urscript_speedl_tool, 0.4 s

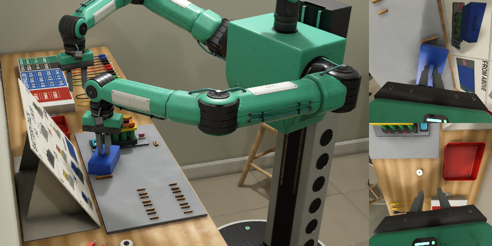R -339 775 1727, 1 100 0, -88 1 -47, 36. L -215 855 1441, 0 100 0, -99 0 14, 11. Camera 1767, 1 46 89, 100 -3 0

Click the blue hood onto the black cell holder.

speedl(in_tool([0.000, 0.000, 0.000, 0.00, 0.00, 0.00]), a=5) # right
rq_move(171) # right
speedl(in_tool([-0.002, 0.001, -0.035, -0.02, 0.02, 0.02]), a=5) # left
rq_move(239) # left
